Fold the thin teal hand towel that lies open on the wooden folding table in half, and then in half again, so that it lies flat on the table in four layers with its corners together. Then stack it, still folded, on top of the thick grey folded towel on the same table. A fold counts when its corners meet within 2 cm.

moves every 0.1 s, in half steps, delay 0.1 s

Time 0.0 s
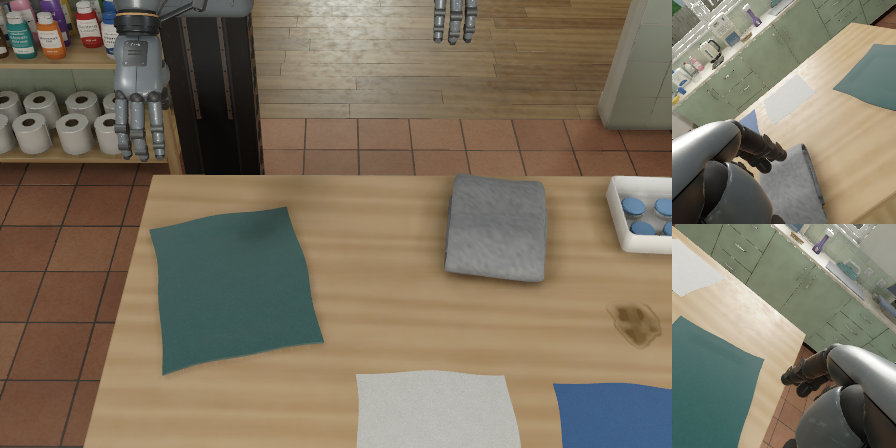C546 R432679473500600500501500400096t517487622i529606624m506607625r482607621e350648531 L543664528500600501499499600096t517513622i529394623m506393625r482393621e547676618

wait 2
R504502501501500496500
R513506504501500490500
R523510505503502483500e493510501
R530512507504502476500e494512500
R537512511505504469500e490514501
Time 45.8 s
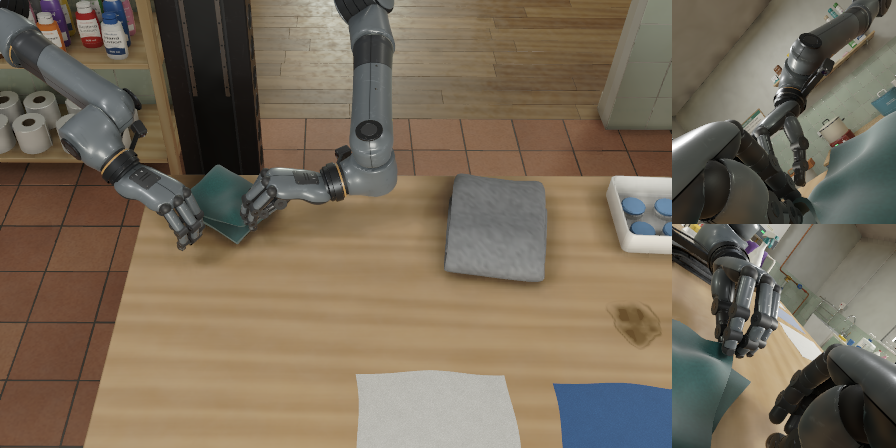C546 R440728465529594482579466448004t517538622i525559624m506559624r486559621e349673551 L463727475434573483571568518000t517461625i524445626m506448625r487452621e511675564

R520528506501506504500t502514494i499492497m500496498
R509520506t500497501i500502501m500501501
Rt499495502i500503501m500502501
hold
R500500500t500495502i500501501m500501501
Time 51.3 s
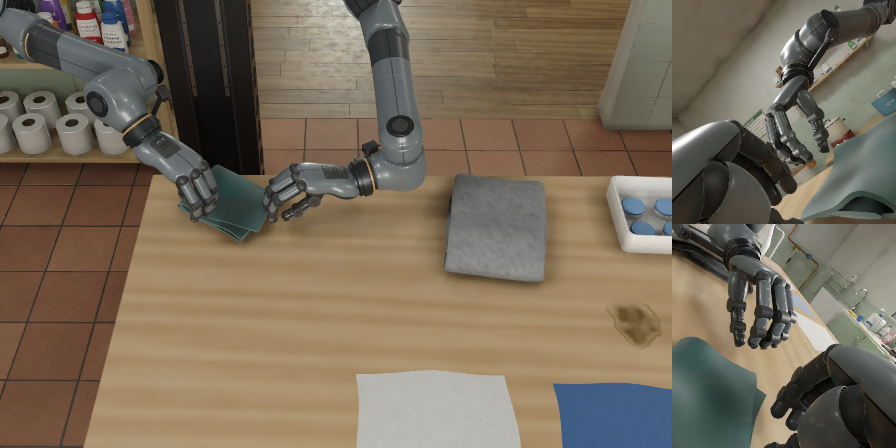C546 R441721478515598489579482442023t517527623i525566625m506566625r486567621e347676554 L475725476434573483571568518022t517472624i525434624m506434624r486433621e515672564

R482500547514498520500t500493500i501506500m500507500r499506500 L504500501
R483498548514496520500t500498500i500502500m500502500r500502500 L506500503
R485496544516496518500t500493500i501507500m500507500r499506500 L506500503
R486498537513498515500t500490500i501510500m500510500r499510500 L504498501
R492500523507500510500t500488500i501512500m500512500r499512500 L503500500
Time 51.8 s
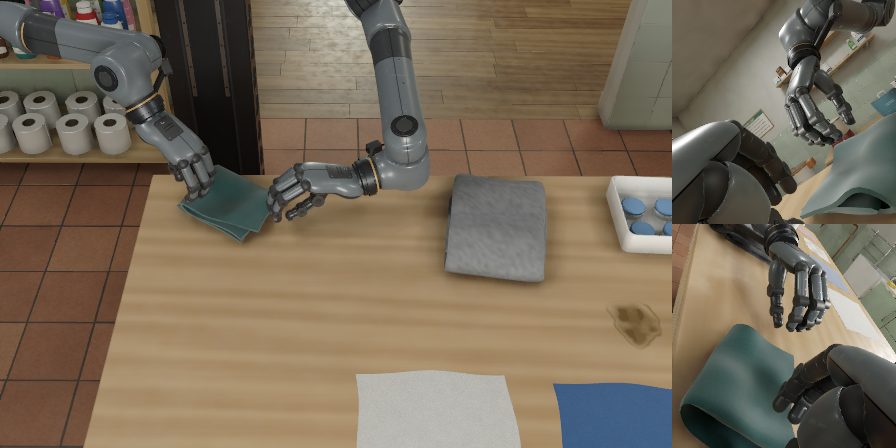C546 R436720491497600503582504443036t517521623i526573625m506573625r485573621e344674554 L477725476434573483571568518022t517472624i525434624m506434624r486433621e515672564

hold
hold
Rt500498500
R500502500500498500500
R496514499500490500500
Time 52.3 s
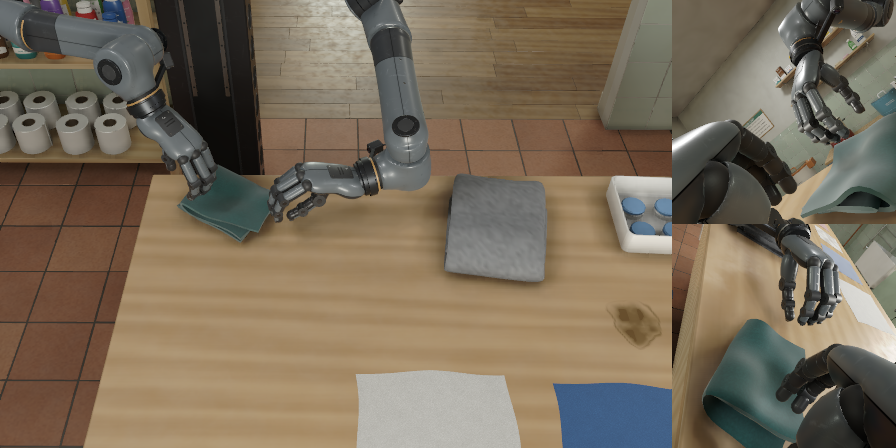C546 R435720494492600506582510443059t517509623i527585625m506585625r484585621e343674553 L477725476434573483571568518022t517472624i525434624m506434624r486433621e515672564

R490524499500484500500
R492526500500488500500
R496522501500498500500
R497516503500504500500
R496510504500508500500
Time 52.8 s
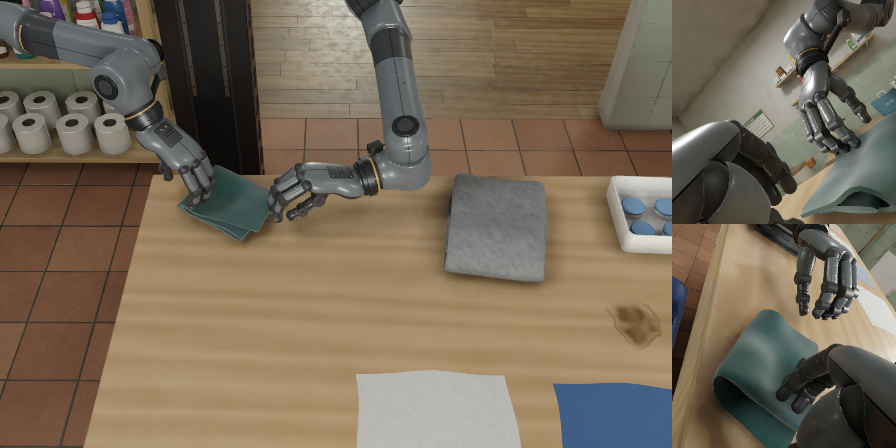C546 R433726494492600505586510450060t517508623i527585625m506585625r484585621e343674554 L477725476434573483571568518022t517472624i525434624m506434624r486433621e515672564

R494506506500512500500
R493504504500512500500
R492504506500512500500
R492502506500514500500
R492502506500514500500
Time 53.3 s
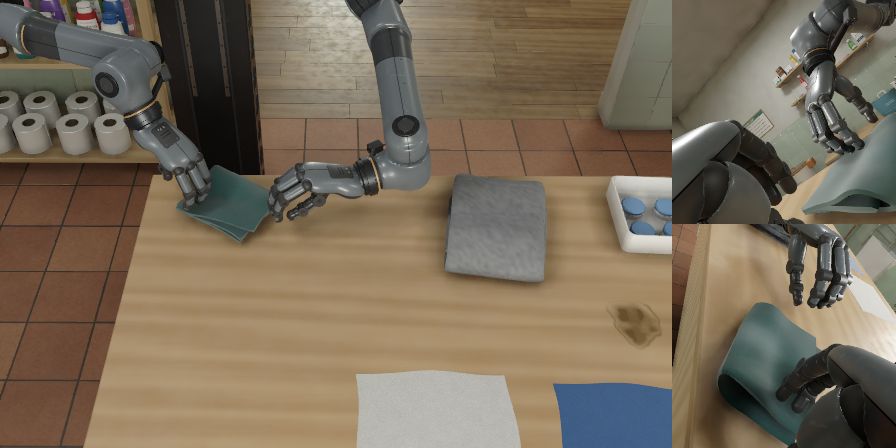C546 R432727495493600506580509441060t517508623i527585625m506585625r484585621e342676557 L477725476434573483571568518022t517472624i525434624m506434624r486433621e515672564

R493502507500512500500
R494502506501508501500m500499499
R497502503501506501500
R499502501
Rm500499500
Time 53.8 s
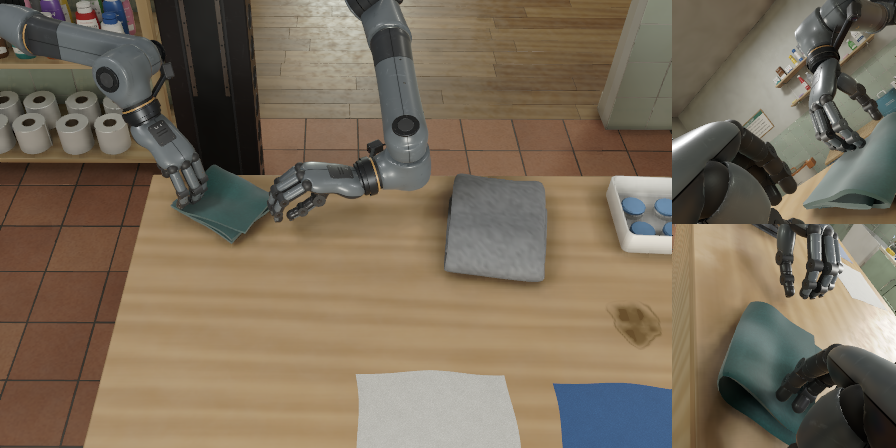C546 R430728496493600507574510434060t517508623i527585625m506585624r484585621e341678559 L477725476434573483571568518022t517472624i525434624m506434624r486433621e515672564

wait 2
L493496499503498491500t500501500
Rm500499501 L487492496506496483500t500502500i500498501m500498501r500498500
L484488496505494477500
L480488497507492473500t500502500i500498500m500498500r500498500
L479488496508492472500e531478511
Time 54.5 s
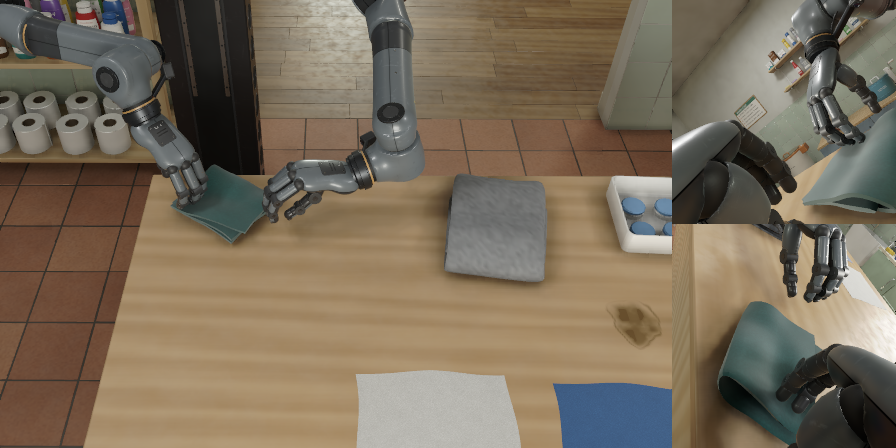C546 R430728496493600507574510434060t517508623i527585625m506585625r484585621e341678559 L475723475443581484578559522025t517474624i525432625m506432625r486432621e519671567

L477488495510494473500t500502500i500499500m500499500r500499500
L479486493510494473500i500499500m500498500r500499500
L480488494508492472500t500502500i500498500m500498500r500498500
L480490494508492472500
Rm500499499 L479494493510494473500t500502500i500498500m500498500r500498500
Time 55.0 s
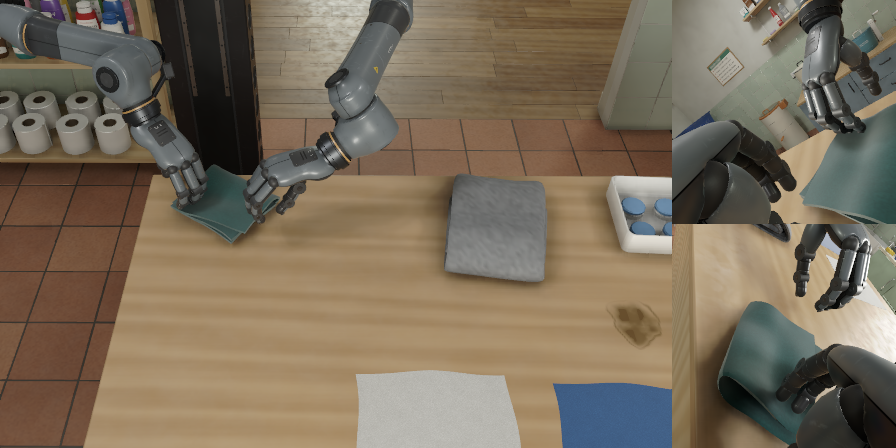C546 R430728496493600507574510434060t517508623i527585625m506585625r484585621e341678559 L471721474468594489588534532029t517476624i526431625m506430625r485430621e525665568

L479496493510494473500i500498500
L482500493510492473500t500502500i500498500m500498500r500498500
L482504493510492473500t500502500
L480504494511494474500t500502500i500498500m500498500r500498500
L482502493513494473500t500502500
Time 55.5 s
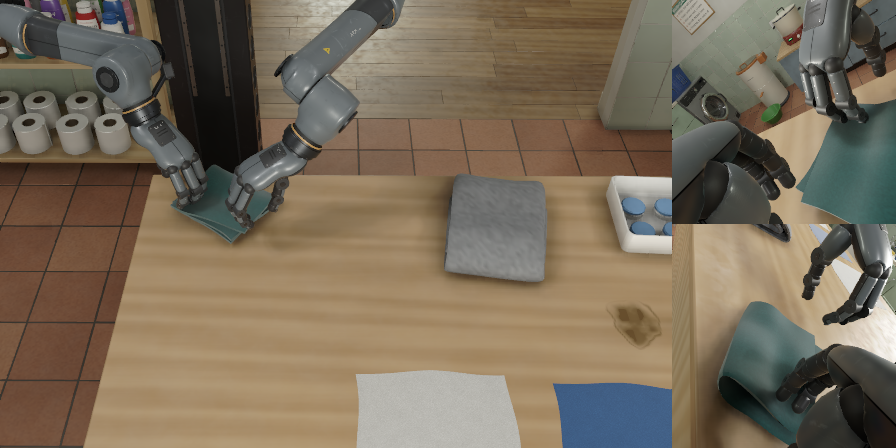C546 R430728496493600507574510434060t517508623i527585625m506585624r484585621e341678559 L466721472493600497591507540035t517479624i526428625m506427625r485427621e525659562

L480504492513492473500t500502500i500498500m500498500r500498500
L480506492511492474500t500502500
Rm500500501 L482510493510494476500
L487522496506498486500
L490530499501500496500
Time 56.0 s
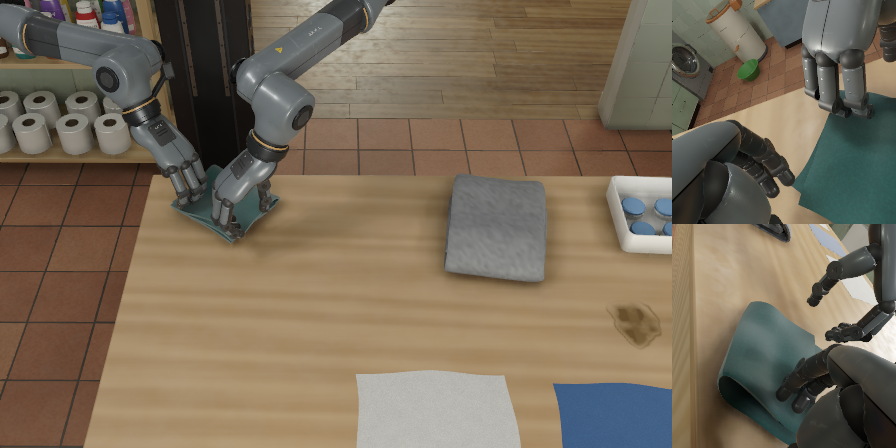C546 R430728496493600507574510434060t517508623i527585625m506585624r484585621e341678559 L462722470517598509587480545040t517481624i526425625m506425625r485425621e517656552

L496522501
L499508501
hold
hold
L500502497
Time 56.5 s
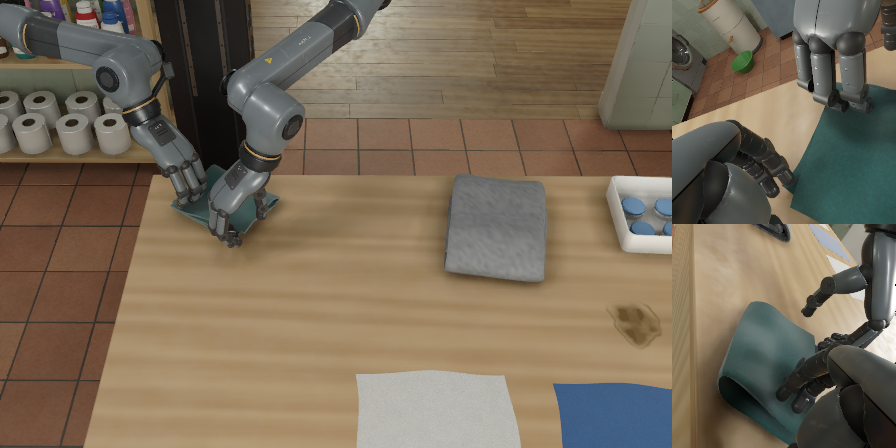C546 R430728496493600507574510434060t517508623i527585625m506585625r484585621e341678559 L461726470519598510587478545040t517481624i526425625m506425625r485425621e515658551

L501508493
Rm500500499 L500514492
Ri500499500 L499516496
L500512500
L501510501
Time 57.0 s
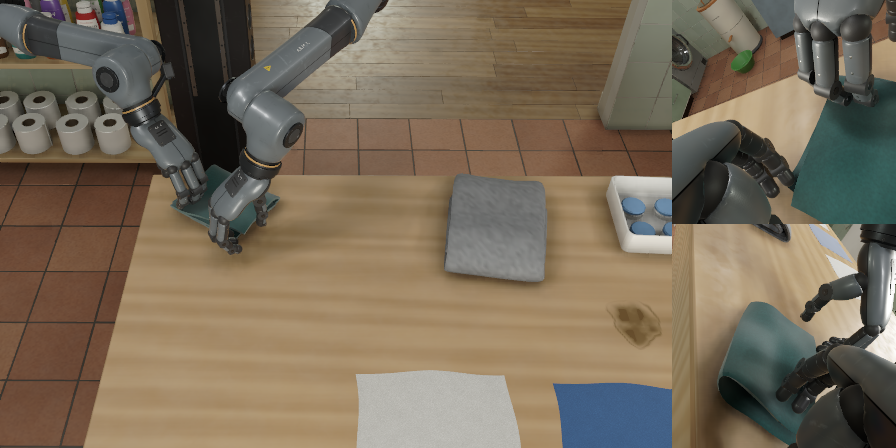C546 R430728496493600507574510434060t517508623i527585625m506585624r484585621e341678559 L461729469519598510587479545040t517481624i526425625m506425625r485425621e513658550

L500508500
L500506500
Rm500499501
Li500499500
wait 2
R499502501
R494502503
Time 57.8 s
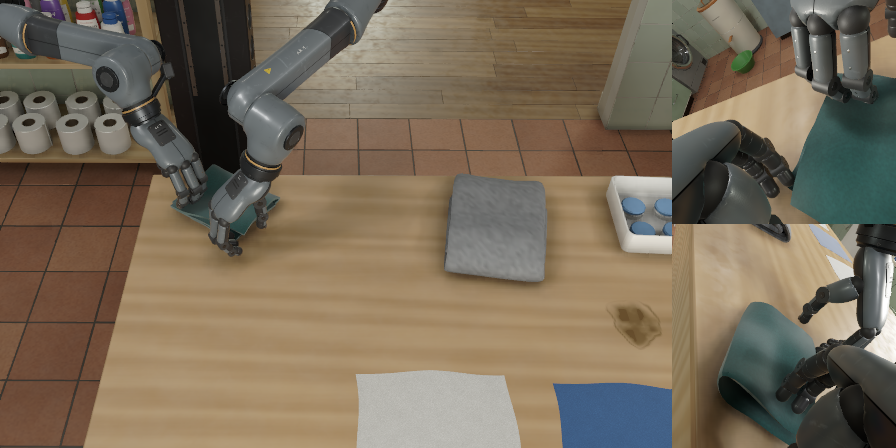C546 R430728496493600507574510434060t517508623i527585625m506585625r484585621e341678559 L461730469519598510587479545040t517481624i526426624m506425625r485425621e512659550

R493502504i500500501 L501504501i500498500
R493500504i500500501
R492500503i500499500
R492502503i500499499m500500499 L500504500
R493502504 Li500499501
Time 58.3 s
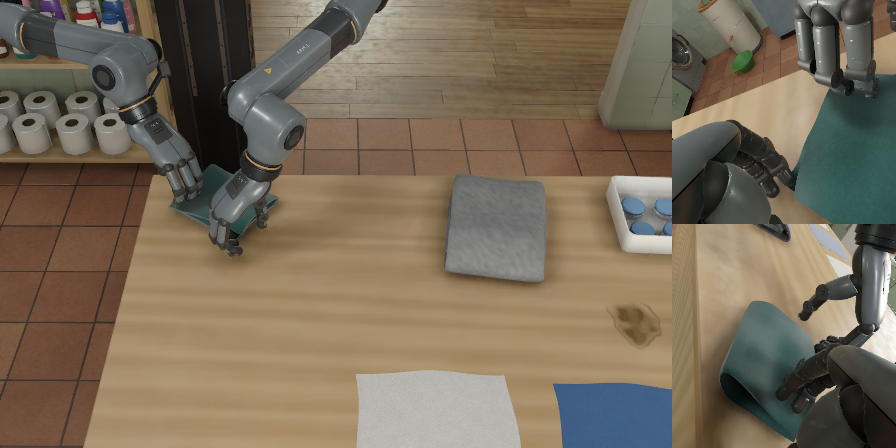C546 R428728497493600507574510434060t517508623i527586625m506585625r484585621e339678560 L461730469519598509587479545040t517481624i526425624m506425625r485425621e513659551

R494502503
R496502501i500498500 Li500498501
Ri500497500
hold
Ri500496500
R499498499m500500501 L501502499
R497480500 L501484499
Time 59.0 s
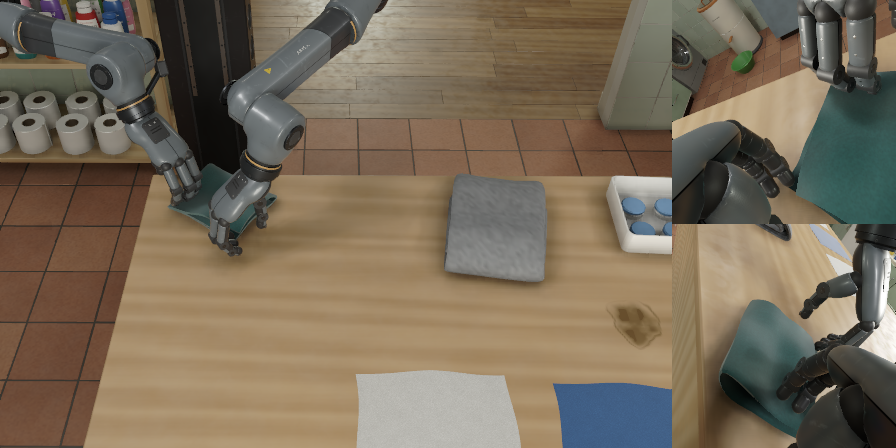C546 R427728498493600507574510434061t517508623i527586624m506585624r484585621e338678561 L461730469519598509587479545040t517481624i526426625m506425625r485425621e512659551

R496462499499500499500t500502500i500496500m500498500r500498500 L499466501500498500500t500502500i500495500m500498500r500498500
R490460487493494493500t500505500r501494500 L497458514497492506500r500497500
R481472479489486486500t500502500i500498500m500498500r500498500 L496464530493486513500t500502500i500499500m500498500r500498500
R479484476484482482500t500505500i500497500r500495500 L496472538490484516500t500504500i500499500m500496500r500496500
R479492473486482480500t501512499i499492500m500496500r500498500 L496480541490484516500t500503500m500497500r500498500
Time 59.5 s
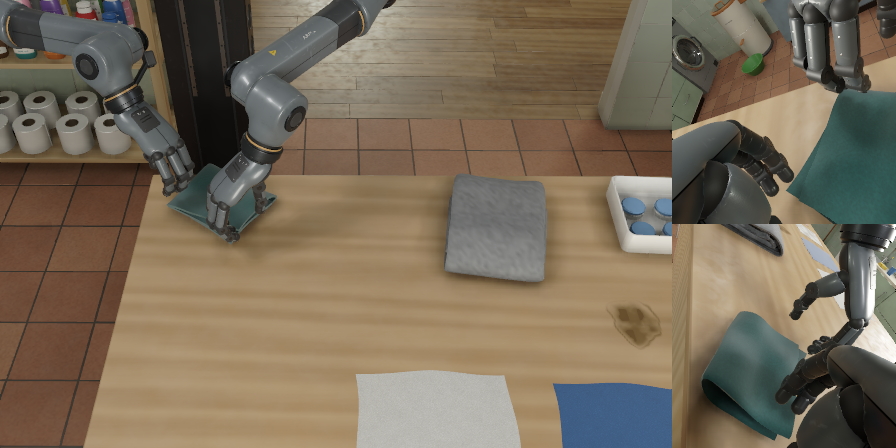C546 R425721495498600502578503437054t517511623i527581624m506584624r484581621e334676561 L460723472514599508585484550045t517483624i526421625m506423625r485423621e519658555

R477498472487482479500t500503500i500498500m500495500 L495484542490482516500t500505500i500496500m500495500r500495500
R477498469487482479500t500506500i500496500r500497500 L495486540490482516500t500502500i500498500m500499500r500498500
R476498468486482477500t500499500i500500501 L495486542489482517500t500505500i500495500m500495500r500495500
R476498470486482477500t500502500i500498500r500496500 L495486542487484516500t500502500i500498500m500498500r500498500
R476500470489482477500t501511498i499493499m500496499 L495494542489484514500t500506500i501495500m500494500r499494500
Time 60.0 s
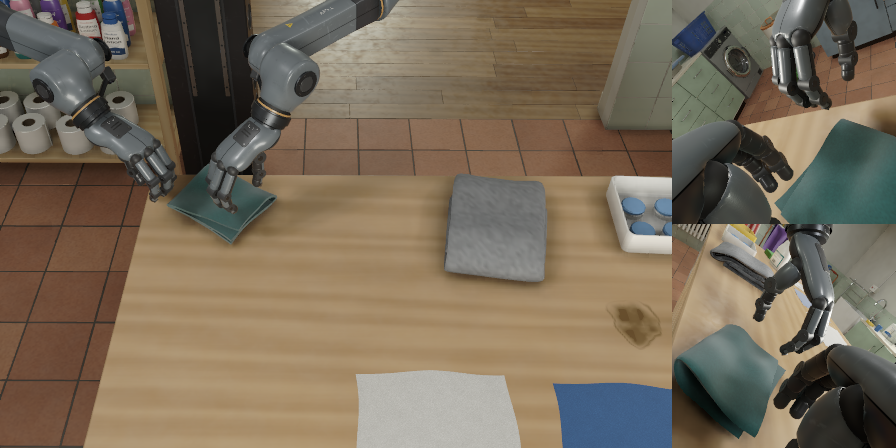C546 R420719487519598490586479453041t517519623i526576625m506578625r485577621e326672564 L458718483498600498576503565054t516488624i527418625m506418625r484418621e530660570

R476504468490482479500t500503500i500496500m500495500r500496500 L495504542487482513500t500503500i500498500m500498500r500498500
R474508466491482477500m500495500 L493512541486482514500t500506500i501494500m500494500r499494500
R476508468491482477500t499499501i500499500m500496500r500496500 L492516542486484514500t500503500i500497500m500497500r500497500
R477508469493480476500m500499500 L492518542485484513500t500506500i501494500m500494500r499494500
R476508470493480476500t500508499i500494499m500498500r500496500 L493518541485482513500t500503500i500497500m500497500r500497500
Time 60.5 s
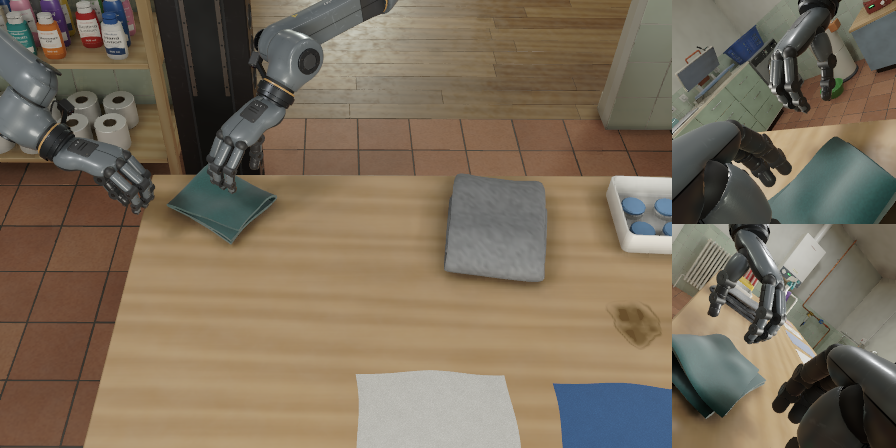C546 R414720478541590486585457471032t517523623i526571625m506573624r485572621e325669561 L456718494486598484563521575067t516495624i527411625m506411625r484411621e533668589

R477508469493482476500t500501500i500498500 L492518542485482513500t500506500i501495500m500495500r500495500
R479510470494482477500t500502500i500497500m500495500r500496500 L492518540485484510500
R481508473496484479500 L492516534486486509500t501505500i500496500m500496500r500496500
R486508480497488483500t500502500i500499500m500499500 L495512525489488506500m500497500
R491506489t501511497i500494498m500498499 L499508516494492503500
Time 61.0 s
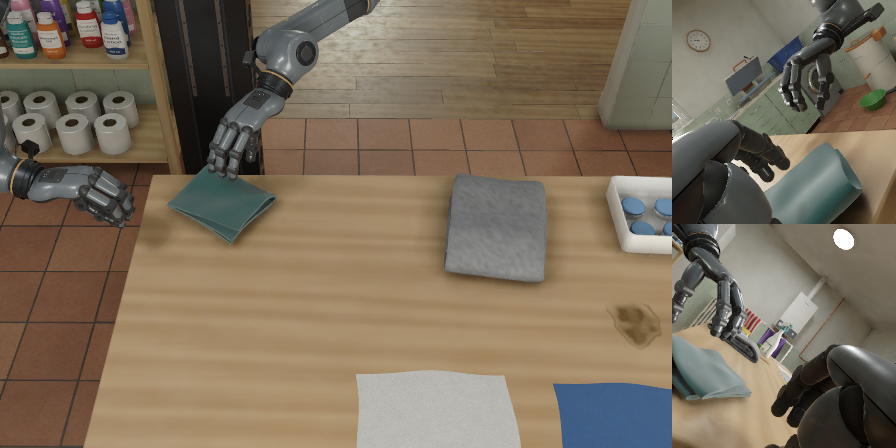C546 R409722470562578491577437488024t517527623i525567624m506568624r486567621e339673554 L453722504480592467548538579081t516502624i528405625m506405625r483405621e524681613

R497502497501498499500t500501500i500499500m500499500
Rt501507498i500496499m500497499
Rt499495502i500503502m500499501
R499500499499500501500t500501500i500500501m500499500 L500504500
Rt499494502i500503501m500501501 L500514500500492500500
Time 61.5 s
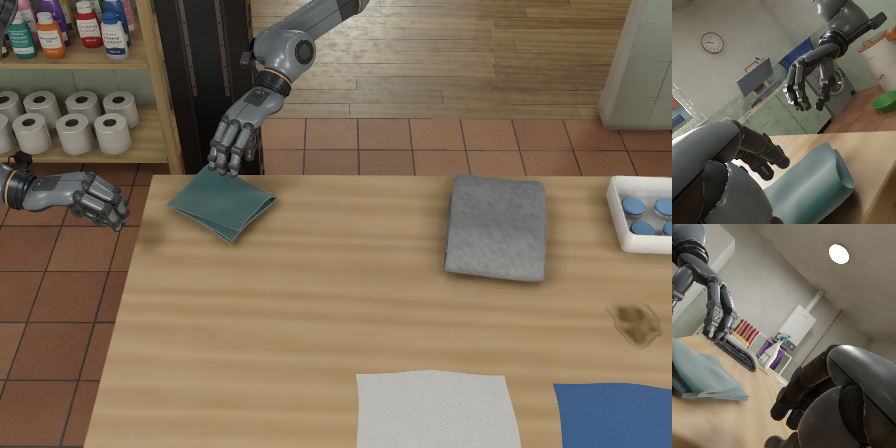C546 R408723468566575493574434491015t517533622i525564624m506566624r486566621e343671551 L453722506480591464545541580084t517504624i528403625m506403625r483403621e520683618

R500500500i500501500 L501526501500486500500
L501538501500484500500
Rt500499500 L503544500500486500500
L503544500
L501534499
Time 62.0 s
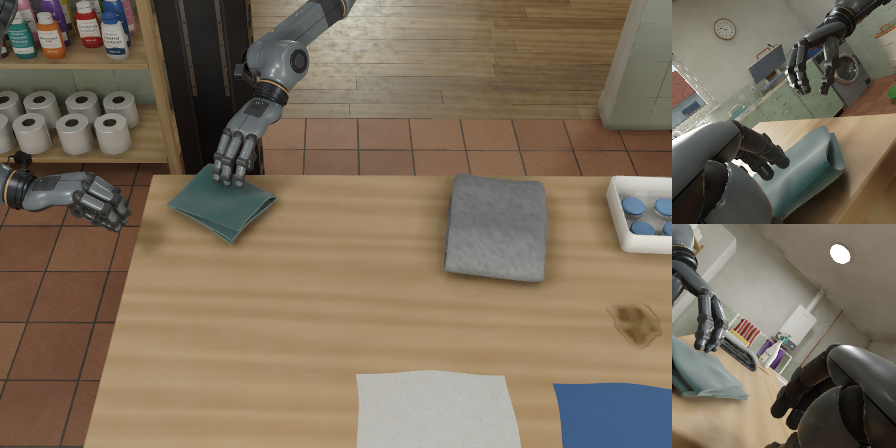C546 R408723468566575492575434491022t516527624i525566625m506566625r486566621e343671551 L454730506484591463536541584084t517504624i528403625m506403625r483403621e509689624

L500520500
hold
hold
Li500501500
Li500501499m500501500
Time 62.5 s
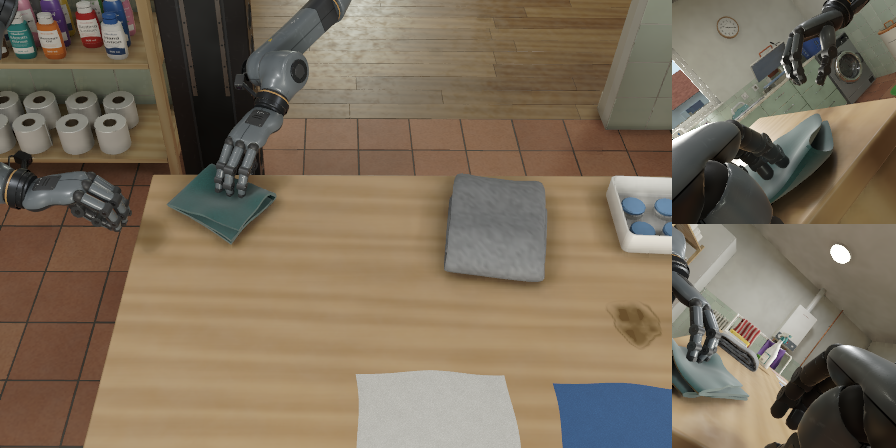C546 R408723468566575492575434491022t516528624i525566625m506566625r486566621e343671551 L454735506484591462535542584085t517504624i528403625m506402625r483403621e506690624

hold
hold
Lr500500499
L500504503501498499500i500502501m500501500
L499506510501496499500
L497504520503496500500
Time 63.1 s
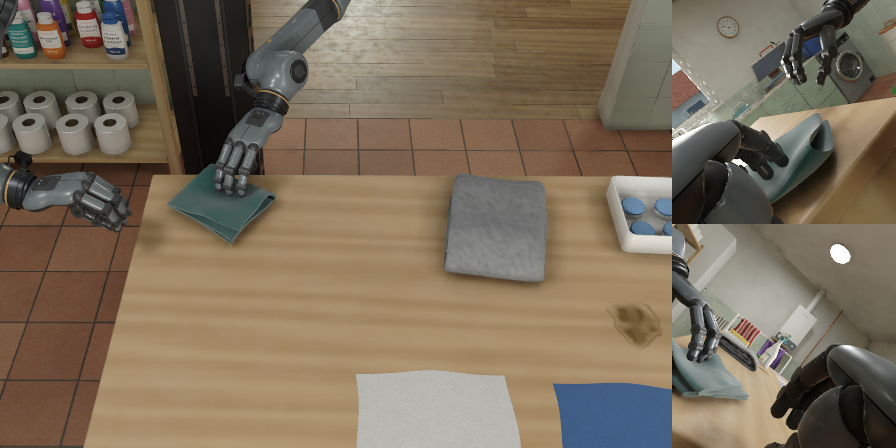C546 R408723468566575492575434491022t516528624i525566625m506566625r486566621e343671551 L454735506484591461535542584085t517504624i528402624m506402624r483403620e505690625

L496504535503492500500i500503501m500503500r500501501
L495506545501490499500
L495506551501488499500i500504501
L493504552503488500500
L496506547503488500500i500504501m500504501
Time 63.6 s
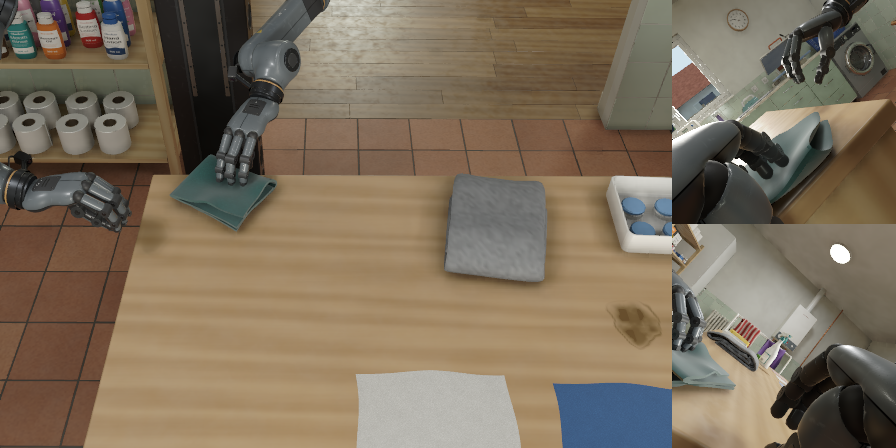C546 R408723468566575492575434491022t516528624i525566625m506566625r486566621e343671551 L453735515487591460528542586086t517504624i528402625m506402624r483402621e495690637

L497506537503490500500i500504501r500502500
L499506521
hold
Li500503500
hold
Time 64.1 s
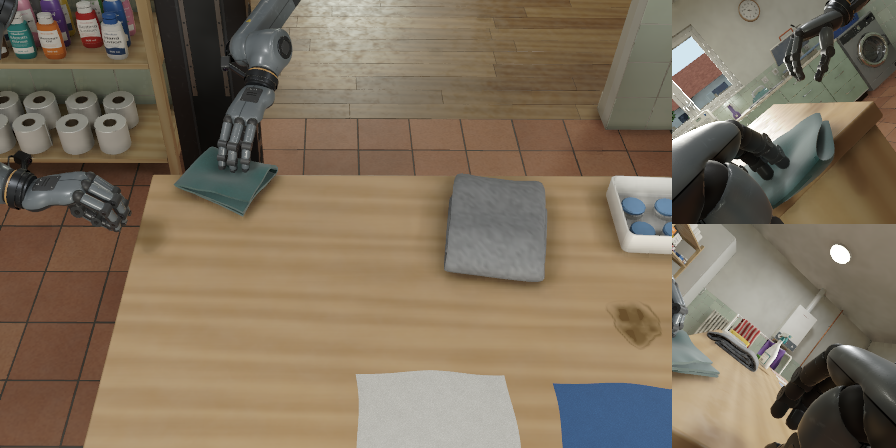C546 R408723468566575492575434491022t516528624i525566625m506566625r486566621e343671551 L452735522490591460522542588084t517504624i528404625m506403625r483403621e486687647

L501504501500500500500t500498500m500504500r500503500
L500502500493502501500i500501500m500501500r501506500
L500502497484504504500t500493501i500503501m500502500
L500500492476504507500t500497500i500505500m500505500
L500496489469504509500t500494500i499507500m500507500r500505500
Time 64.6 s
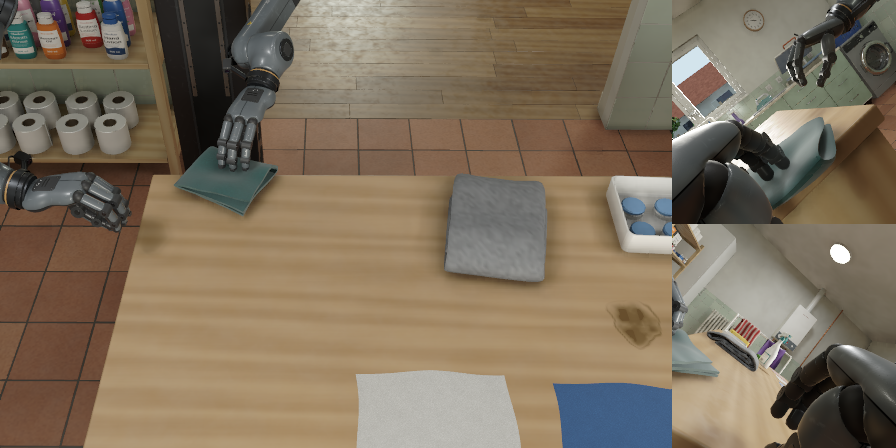C546 R408723468566575492575434491022t516528624i525566625m506566625r486566621e343671551 L452735522488588454522548585080t517501624i528405625m506404625r483408621e484687648

L498494487468506510500t500493499i500502499m500505500r500505500
L497494489466506512500t499498500i500504500m500505500r500505500
L500498489466506512500t499497500i500504500m500505500
L501500487466504512500i500502500m500501500r500503500
L498500487468504510500t500492500i500503500m500501500r500503500
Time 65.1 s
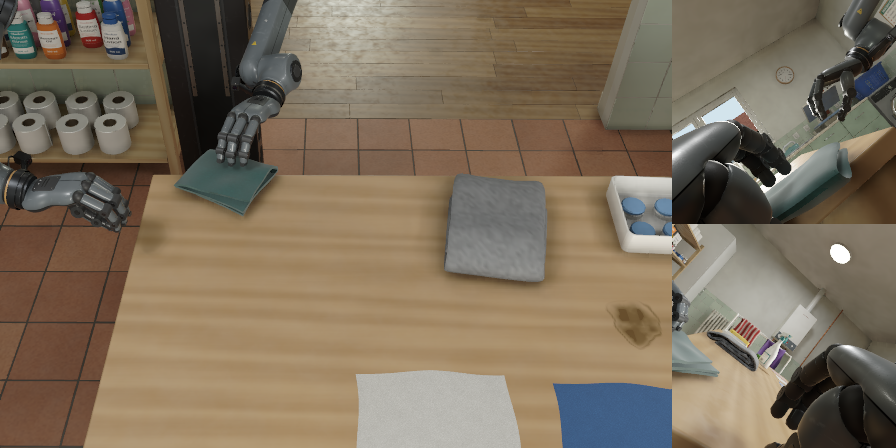C546 R408723468566575492575434491022t516528624i525566625m506566625r486566621e343671551 L451733518477568430521573565065t517494624i527413625m506413625r484414621e477688647

L498502487470504510500t500498500i500501500m500501500r500500501
L499502490476504510500t500498500i500503500m500503500r500499500
L501502493483504506500t500502500i500501500m500501500
L501500496492502503500
Li500499500
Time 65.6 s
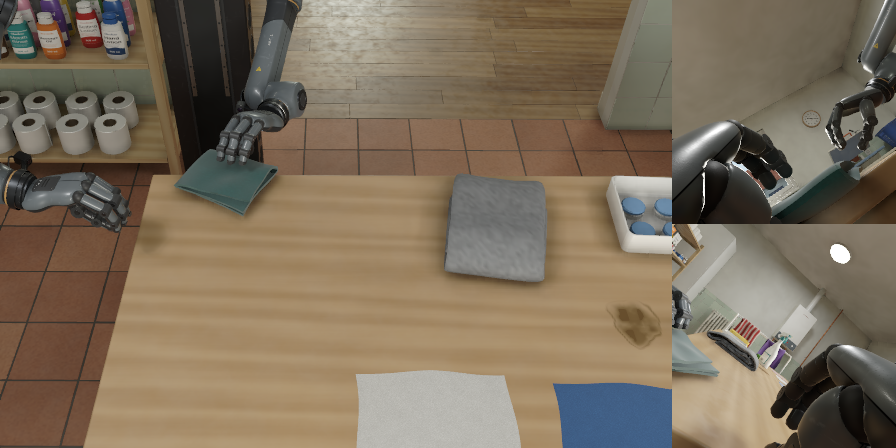C546 R408723468565575492575434491022t516528624i525566625m506566625r486566621e343671551 L450732515470546417516589543058t517490624i527416625m506415625r484415621e475691640

hold
hold
Lt500497500i500505500m500505500r500505500
hold
Li500505500m500505500r500505500
Lt500497500i500505500m500505500r500505500
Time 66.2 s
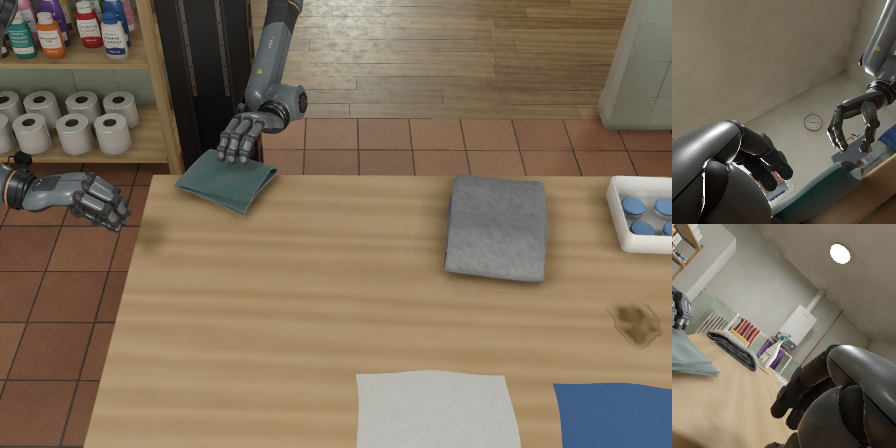C546 R408723468566575492575434491022t516528624i525566625m506566625r486566621e343671551 L450732514469545416516589543054t517489624i527419625m506418625r484419621e475692640

Lt500497500i500505500m500505500r500505500
Lt500497500i500505500m500505500r500505500
Lt500496500i500505500m500505500r500505500
Lt500496500i500505500m500505500r500505500
Lt500495500i499505500m500505500r500505500
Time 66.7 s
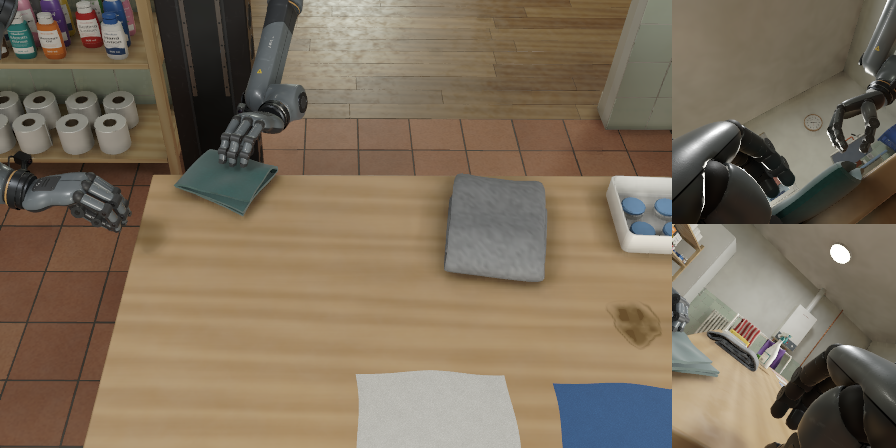C546 R408723468566575492575434491022t516528624i525566625m506566625r486566621e343671551 L450732514469546416516589543043t517485624i526426625m506426625r485426621e475692640

Lt500494500i499505500m500505500r500505500
Lt500494500i499506500m500505500r500505500
Lt500494500i499506500m500505500r500505500
Lt500494500i499506500m500505500r500505500
Lt500494500i499506500m500505500r500505500
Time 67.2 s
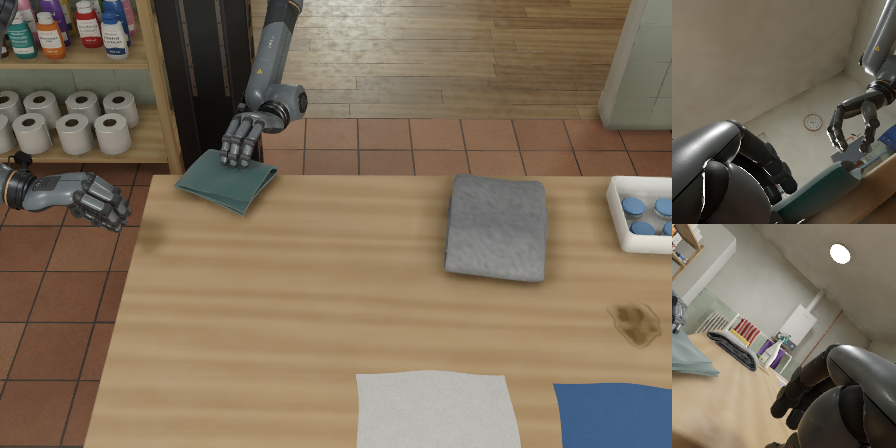C546 R408723468566575492575434491022t516528624i525566625m506566625r486566621e343671551 L450732515469546416516589543026t517477624i525435625m506434625r486434621e475692640

Lt500494500i499506500m500505500r500505500
Lt500493499i499507499m500506499r500505500
Lt500492499i499508499m500506499r500505500
Lt500492499i499508499m500506499r500505500
Lt500498499i500503499m500506499r501506500
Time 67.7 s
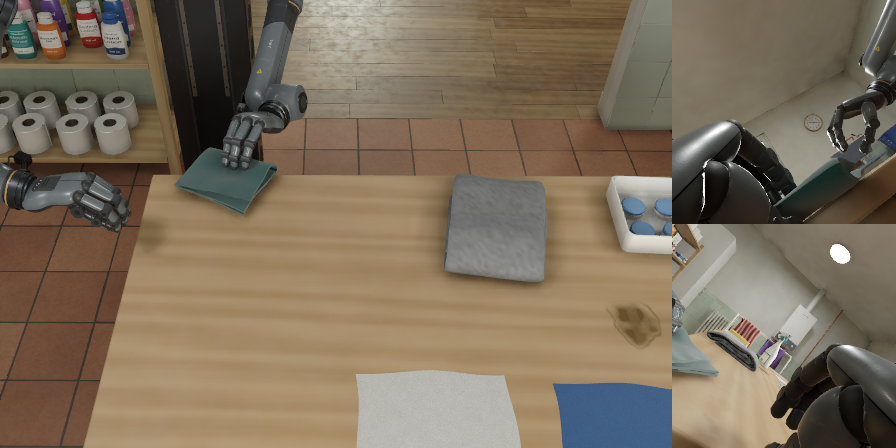C546 R408723468566575492575434491022t516528624i525566625m506566625r486566621e343671551 L450732514469545416516589543015t516471624i525441626m506439625r486441621e475692640

Lm500507499r501506499
Lt501490497i499509497m500504498r501507499
Lt502478495i499514496m500505497
Lt503470490i498519493m500508495
Lt503470489i498519492r501507497
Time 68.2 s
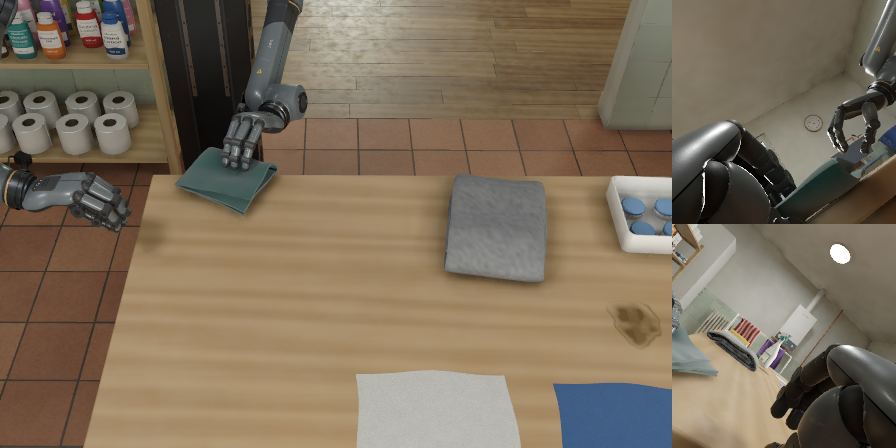C546 R408723468566575492575434491022t516528624i525566625m506566625r486566621e343671551 L450732514469545416516589542012t516470624i524442626m506441626r487446622e475692640

Li498520492
hold
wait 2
L500478500m500510495e521496510
L500450497e530492518
L500432494503500500500
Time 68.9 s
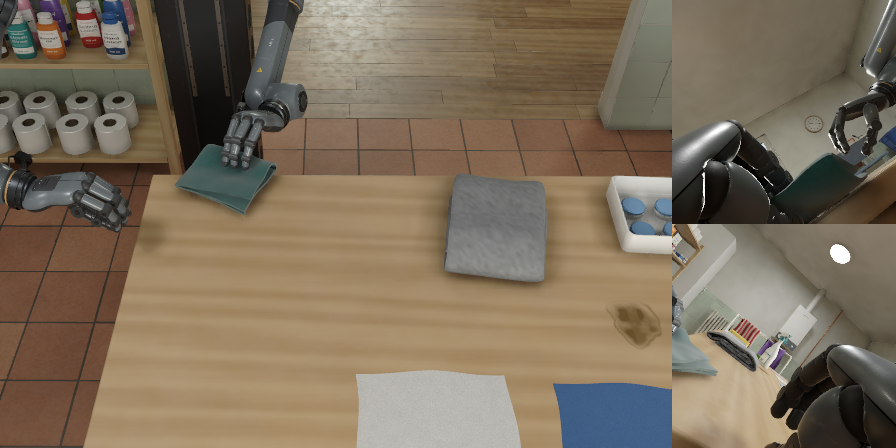C546 R408723468566575492575434491022t516528624i525566625m506566625r486566621e343671551 L450730514469545416516589542009t516467623i524443626m506440625r487447622e477691641

L499422490504500499500
L497422486510500496500
L494428483517500494500
L496444482523500491500
L496460482524500490500m500510496
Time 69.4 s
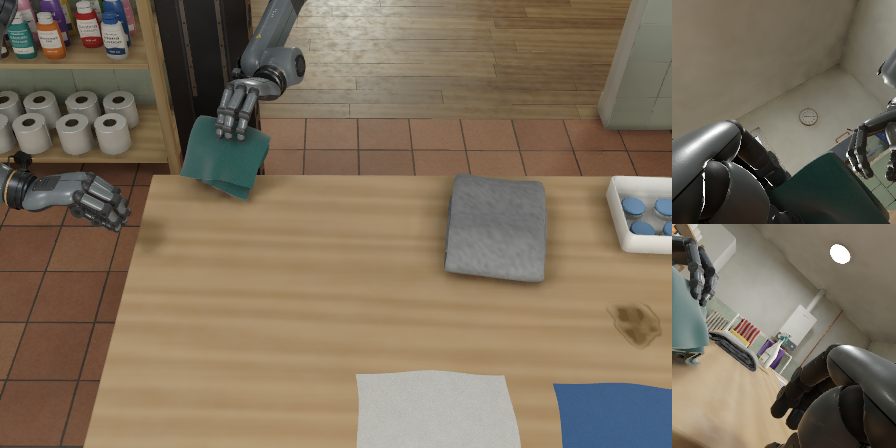C546 R408723468566575492575434491022t516528624i525566625m506566625r486566621e343671551 L450711511471553421518585550008t516466623i524443626m506440625r487450621e483689645

L496466482524500490500
L496466482525500491500
L497466483527500490500t504473489
L496466482525500489500m500510496e577500433
L496466482524500490500e573498423
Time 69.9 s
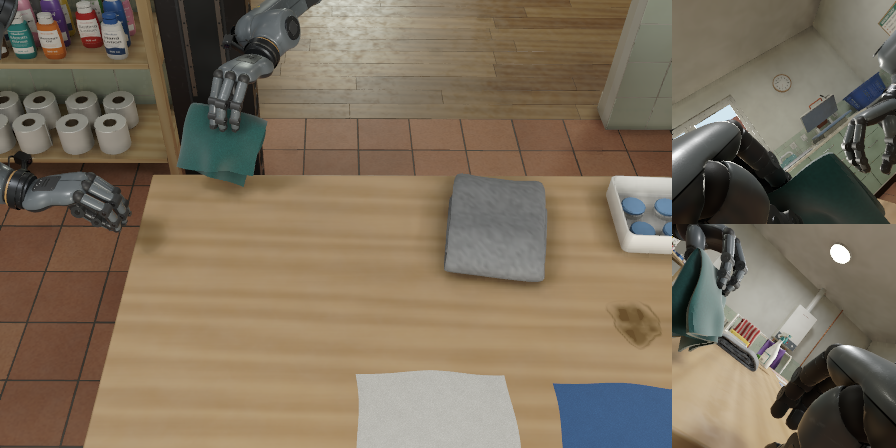C546 R408723468566575492575434491022t516528624i525566625m506566625r486566621e343671551 L449701506476573436525568569008t516467624i524444626m506441625r487450621e497690636

L498468482525500491500i498519492e556498420
L498472484523500491500t504472489e539498426
L497478489518500493500e524496439
L497488494511500494500t504471489e512498465
Le504500487
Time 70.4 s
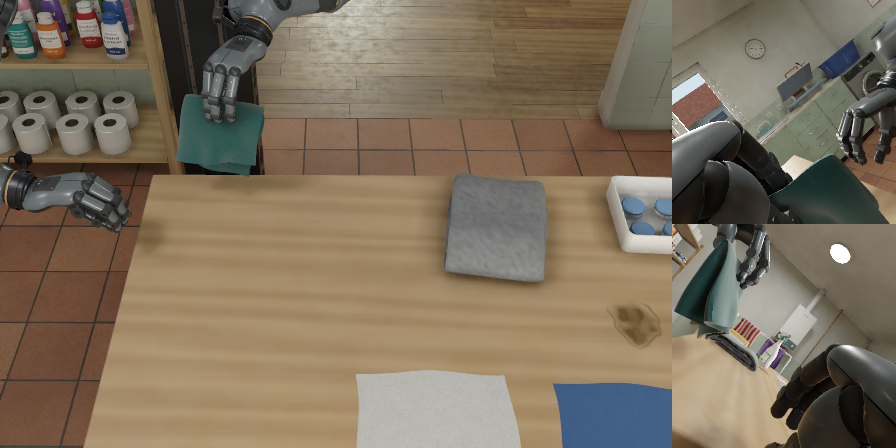C546 R408723468565575492575434491022t516528624i525566625m506566625r486566621e343671551 L449694502483587453529550582008t516468624i524445625m506442625r487451620e511690616

hold
hold
hold
hold
hold
hold
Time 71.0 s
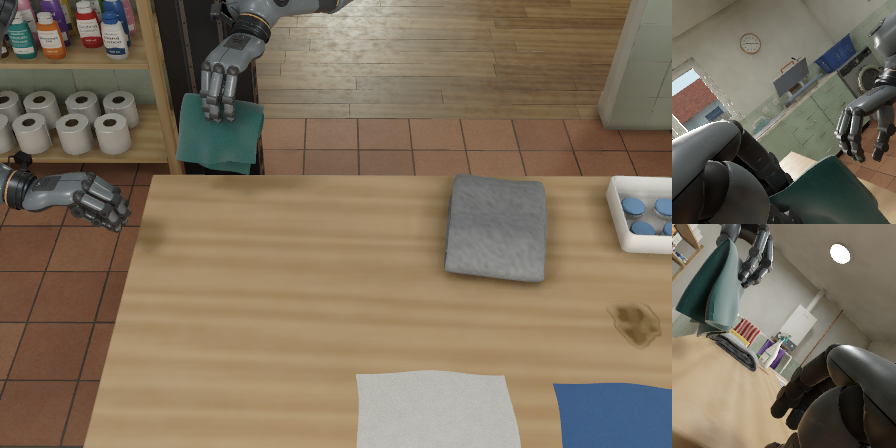C546 R408723468566575492575434491022t516528624i525566625m506566625r486566621e343671551 L449693502484588455530548582008t516468624i524445625m506442625r487451620e511690615

hold
Lm500509496
hold
hold
L493510490493500504500
L484524479483500506500
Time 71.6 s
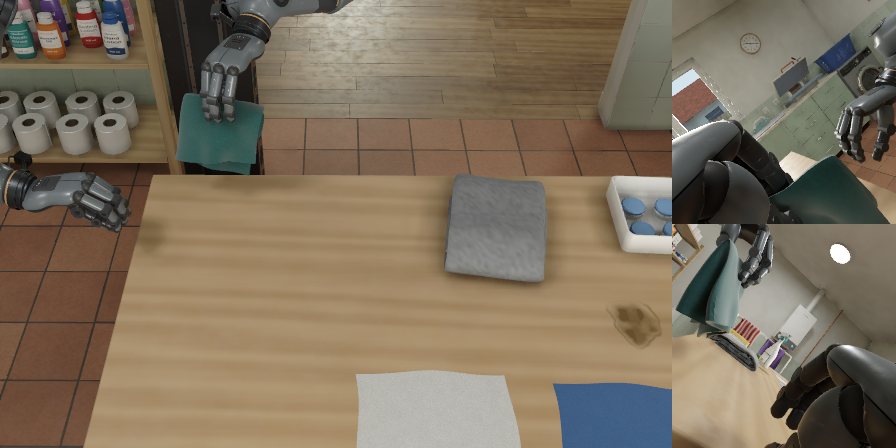C546 R408723468566575492575434491022t516528624i525566625m506566625r486566621e343671551 L449694502484588455530548582008t516468624i524445625m506443625r487451620e511690615

L480536472477500509500
L477542469473500510500
L483550477477500509500
L490558493484500507500
L499560507490500504500
